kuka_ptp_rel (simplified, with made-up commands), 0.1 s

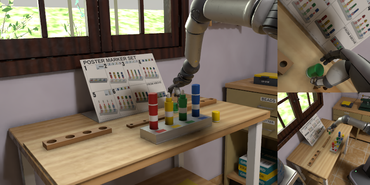R joints 116 51 -47 76 110 -22 -98, 285 -671 54, 0 0 -100, 52 -85 0, 44, tips 13 11 105, 20 68 105, 5 68 105, -8 34 56. Torso joints 836. Base. Camera 457 523 365, -1 -98 -21, -100 2 -4

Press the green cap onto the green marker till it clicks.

PTP_REL {A1 -0.67, A2 0.38, A3 0.68, A4 -0.48, A5 0.31, A6 0.11, A7 -0.35}
GRIP(43.9)
